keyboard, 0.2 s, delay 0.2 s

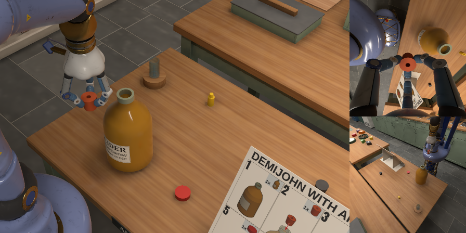R -180 734 779, 0 100 1, 83 -1 56, 26, tips 0 -22 145, 20 11 146, -16 10 145. Base. Camera 1080, 1 71 70, 100 -2 0

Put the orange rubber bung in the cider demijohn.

> x16 middle -1 1 0 B 37 25 -3.1
